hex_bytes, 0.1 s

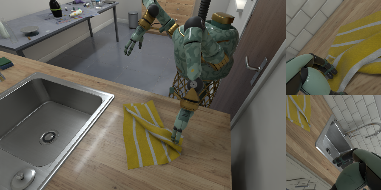R -40 370 733, -23 96 14, -62 -4 -78, 81, tips 13 -11 103, 18 86 105, 3 90 105. L 138 513 332, 0 100 0, 39 0 92, 39, tips 13 -13 104, 18 -66 105, 4 -65 105. Camera 1441, 1 68 73, 100 -2 0

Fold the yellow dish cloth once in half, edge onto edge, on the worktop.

8008008008008008000008008008008008008008008008007FD80381C800800800817800800800800800800800800800
